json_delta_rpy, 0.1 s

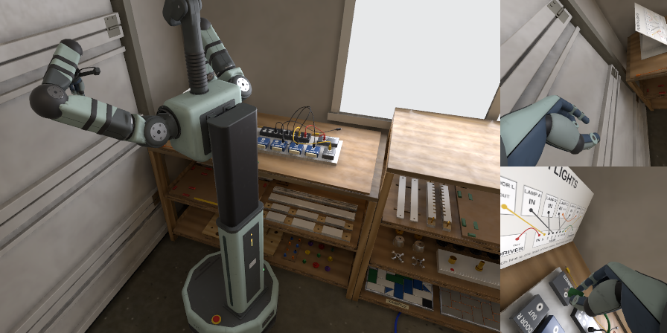R 358 -436 230, -11 -9 -99, 39 -92 4, 2, tips 14 29 105, 13 49 105, 6 38 53, -9 36 47. L 435 246 501, 0 0 -100, -93 36 0, 11, tips 13 -23 105, 13 -56 105, 5 -36 62, -8 -34 55. Base. Camera -792 718 996, 53 -61 -58, -77 -64 -3

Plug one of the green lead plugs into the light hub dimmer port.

{"right": {"position": {"x": -10.4, "y": -11.6, "z": -1.7}, "rotation": {"roll": -0.9, "pitch": 2.4, "yaw": 0.2}, "grip": 0.00}}
